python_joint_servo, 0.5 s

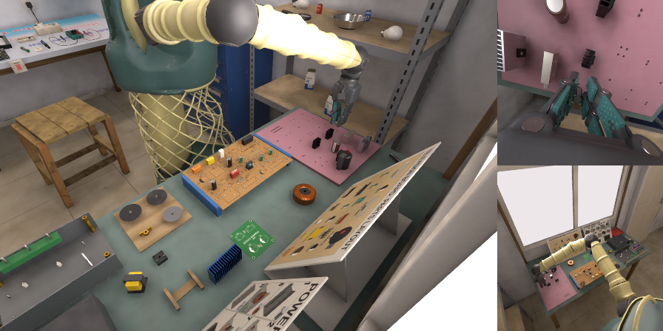R joints 110 43 55 99 102 67 -8, 774 -242 63, 0 -1 -100, -84 55 0, 17. Torso joints 580. Base. Camera 644 -1177 629, -18 71 -68, 97 24 0
arm.servo_j([1.921, 0.748, 0.955, 1.727, 1.776, 1.177, -0.133])
arm.gripper.move(0.017)
torso.move(0.580)
base.move(0.000, 0.000, 0.000)

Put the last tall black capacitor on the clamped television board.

arm.servo_j([1.989, 0.884, 0.931, 1.830, 1.759, 1.213, -0.166])
arm.gripper.move(0.011)
